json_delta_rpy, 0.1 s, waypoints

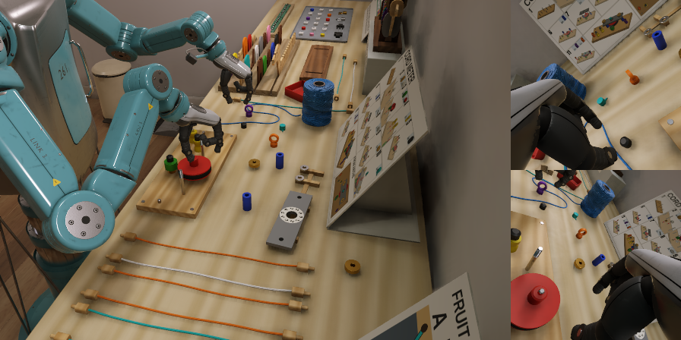R 400 -108 115, 0 0 -100, 93 36 0, 32, tips 15 14 124, 15 80 125, 6 43 74. L 518 178 90, 0 0 -100, -96 30 0, 18, tips 15 -23 124, 16 -69 125, 6 -43 74. Base. Camera 376 -909 643, 14 79 -59, 98 -18 -1

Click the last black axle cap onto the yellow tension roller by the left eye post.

{"right": {"position": {"x": 27.3, "y": -26.4, "z": 0.3}, "rotation": {"roll": 0.2, "pitch": 0.1, "yaw": -11.4}, "grip": 0.41, "thumb": {"thumb_x": 0.0, "thumb_y": -5.0, "thumb_z": 0.0}, "index": {"index_x": 0.0, "index_y": 5.0, "index_z": 0.0}, "middle": {"middle_x": 0.0, "middle_y": 0.0, "middle_z": 0.1}}, "left": {"position": {"x": 9.4, "y": -2.8, "z": -26.9}, "rotation": {"roll": -0.2, "pitch": -0.1, "yaw": 0.6}, "grip": 0.15, "thumb": {"thumb_x": -0.8, "thumb_y": -1.4, "thumb_z": 0.7}, "index": {"index_x": -0.7, "index_y": -0.1, "index_z": 0.8}, "middle": {"middle_x": 0.0, "middle_y": -1.0, "middle_z": 0.6}}}
